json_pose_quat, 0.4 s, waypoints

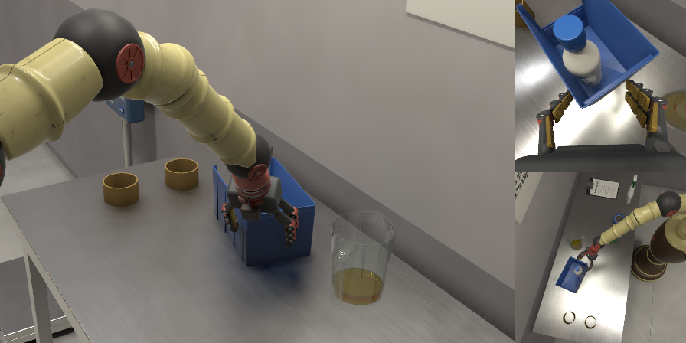R 766 401 81, 37 38 -85, 70 -71 -1, 104. Camera 81 -655 845, 48 75 -45, 85 -53 2
{"arm": {"position": [0.766, 0.401, 0.081], "rotation": [0.109, -0.889, -0.365, -0.254], "gripper": 0.104}}

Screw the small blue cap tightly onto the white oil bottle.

{"arm": {"position": [0.810, 0.440, 0.081], "rotation": [0.122, -0.872, -0.397, -0.258]}}
